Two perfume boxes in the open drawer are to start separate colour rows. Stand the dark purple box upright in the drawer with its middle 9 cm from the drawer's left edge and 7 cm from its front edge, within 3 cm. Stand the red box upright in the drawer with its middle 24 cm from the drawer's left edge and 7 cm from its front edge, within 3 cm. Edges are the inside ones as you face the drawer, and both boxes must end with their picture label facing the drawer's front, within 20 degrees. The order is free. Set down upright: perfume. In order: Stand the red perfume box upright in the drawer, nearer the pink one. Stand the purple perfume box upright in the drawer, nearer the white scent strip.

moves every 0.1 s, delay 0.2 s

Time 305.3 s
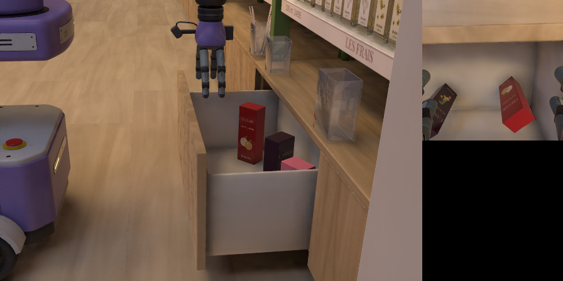C524 R502590536500600500488500599126t518426647i518574647m482574647r482426647e475450517

hold
R501500502500502499500t500506500i500494500m500494500r500506500
R503501504501505498500t500512500i500489500m500489500r500511500
R506502507502508496500t500511500i500489500m500489500r500511500
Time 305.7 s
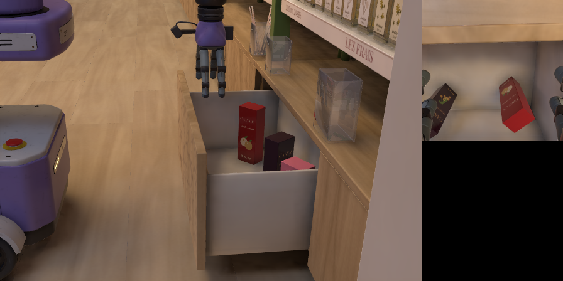C524 R502590536500600500488500599126t518426647i518573647m482573647r482426647e475450517

R508503509502511494500t500509499i500489499m500489499r500511499
R509503512502513493500t500506500i500489500m500489500r500511500
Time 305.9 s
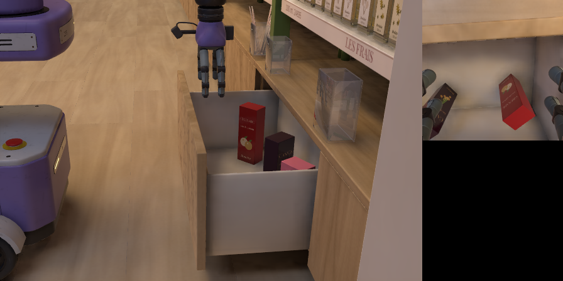C524 R503590537502600501493499600114t518435647i518565647m482565647r482435647e475450518

R509504512502514493500t500505500i500489500m500489500r500511500
R510505512502514493500t500506500i500488500m500488500r500512500
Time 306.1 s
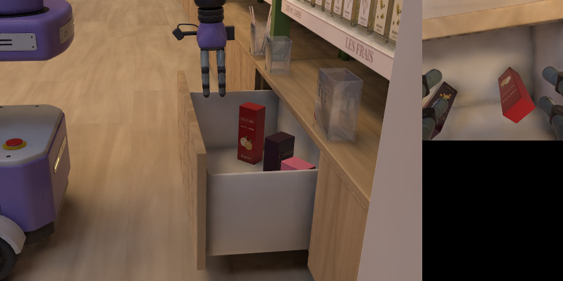C524 R505591540507600502502498600103t518440647i518559647m482559647r482441647e475451522

R511505513502514492500t500507500i500489500m500489500r500511500
R511504514501514492500t500508500i500489500m500489500r500511500
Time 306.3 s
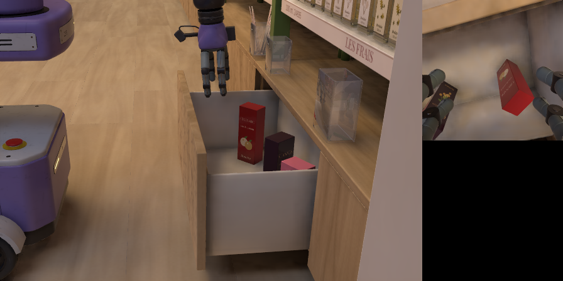C524 R508592543514599503515495599090t518444647i518551647m482551647r482449647e473452530

R511504514500514492500t500508500i500490500m500490500r500510500
R512506514500514492500t500508500i500495500m500495500r500505500
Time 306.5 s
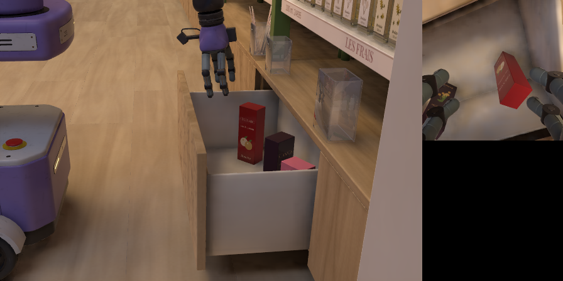C524 R510593545519598502523493597081t518448647i518545647m482545647r482455647e472452534

R512507514500514492500t500509500i500496500m500496500r500504500
R513507515499513493500t500509500
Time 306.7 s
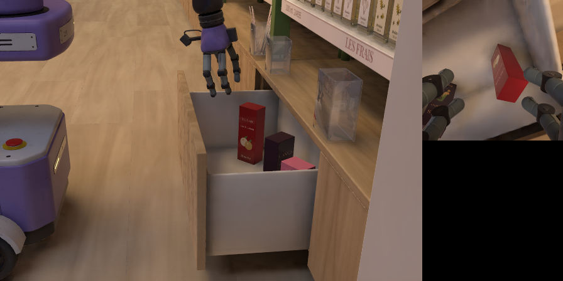C524 R512594548524597500533492594071t518453647i518540647m482540647r482460647e470454542

R515508516498513493500t500508499i500483497m500483497r500517497
R514509514498511493500t500501500i500499500m500499500r500501500
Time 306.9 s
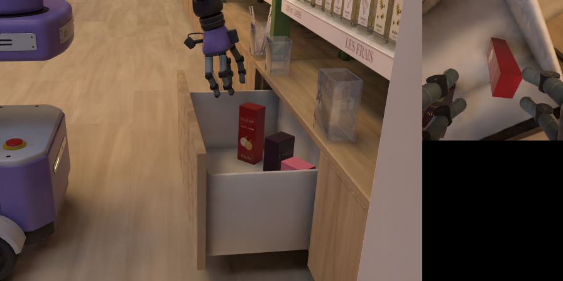C524 R515596551530595497542489590064t518458647i518538647m482538647r482462647e467457550

R512508512499508495500t500501500
R508506508500504497500
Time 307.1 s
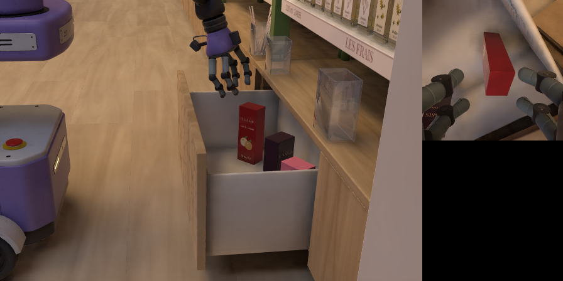C524 R519598555534594493550488586051t518463646i518531646m482531646r482469646e464462558

hold
hold
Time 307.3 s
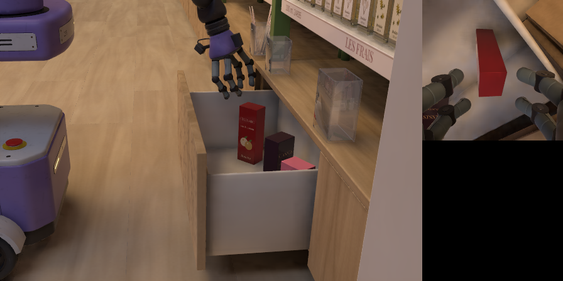C524 R522600557536593491554487583057t518463647i518536647m482536647r482464647e462467565

hold
hold
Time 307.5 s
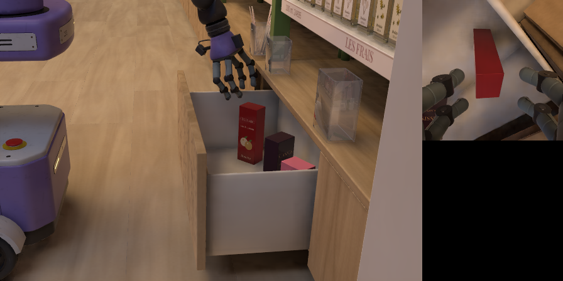C524 R522600557537593491554487583057t518463647i518536647m482536647r482464647e461467565

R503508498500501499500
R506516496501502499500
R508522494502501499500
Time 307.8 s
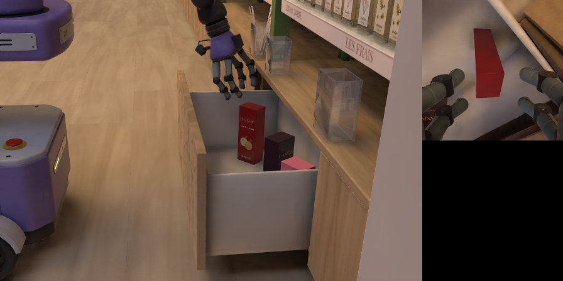C524 R522600557537592491554486583057t518463647i518537647m482537647r482463647e461467565

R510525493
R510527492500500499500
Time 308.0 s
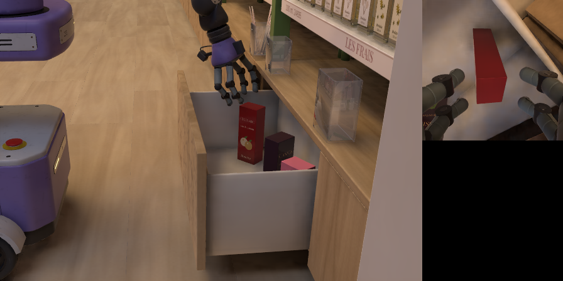C524 R523604556538592491556485582057t518463647i518537647m482537647r482463647e463471566

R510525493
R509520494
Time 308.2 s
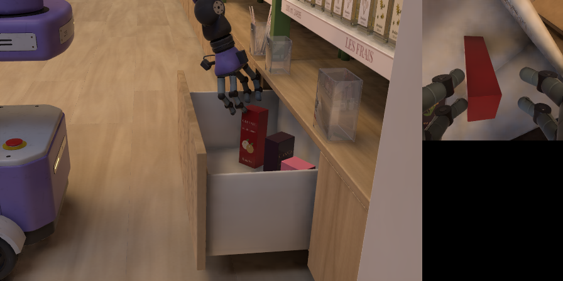C524 R526612554538592491555485582057t518463647i518537647m482537647r482463647e467479564

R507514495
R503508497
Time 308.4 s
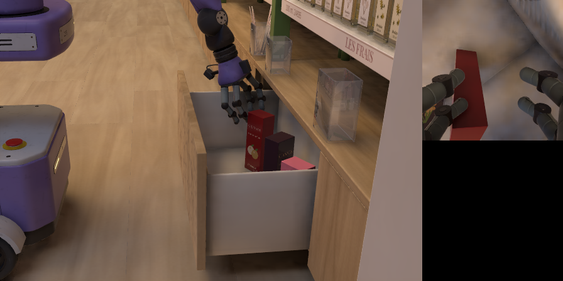C524 R528616553539592491555484582057t518463647i518537647m482537647r482463647e468482564

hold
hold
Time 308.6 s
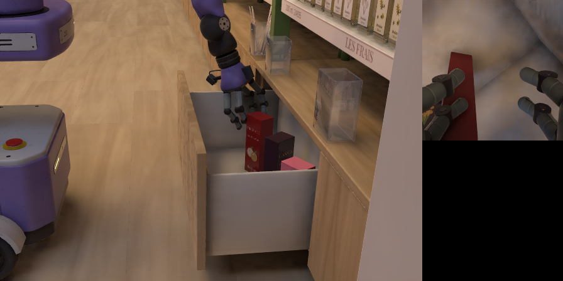C524 R529619552539592491555484582057t518463647i518537647m482537647r482463647e470485563

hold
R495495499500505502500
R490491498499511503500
